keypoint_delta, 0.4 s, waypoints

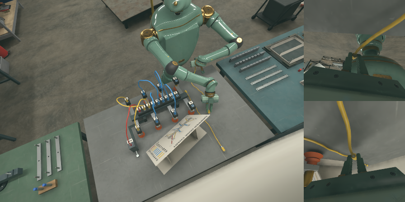R 294 1039 468, 0 80 -60, 100 -1 -1, 15. L 246 1026 918, -10 80 59, -99 -1 -16, 15. Base. Camera 1087, -11 87 48, 99 13 0

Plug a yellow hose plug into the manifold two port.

R518471517485531568453531554 L538447501522526457493526451 B500500500
